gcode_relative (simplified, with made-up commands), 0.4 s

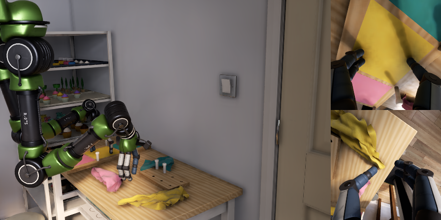R 339 -365 924, 0 0 -100, -84 -54 0, 38, tips 0 -28 145, 12 27 146, -12 27 147. L 516 232 814, -1 1 -100, 52 -85 -1, 95, tips 0 57 146, 12 -56 147, -12 -55 147. Base. Camera -204 -1303 1383, 59 78 -21, 80 -60 -3

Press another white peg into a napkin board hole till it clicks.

T1 G91 G1 X-0.2 Y-0.3 Z0.0
T2 G91 G1 X-0.2 Y-0.6 Z-2.7 A0.0 B0.0 C0.0 S96.2
T2 M100 (thumb) 0.0 1.0 0.2
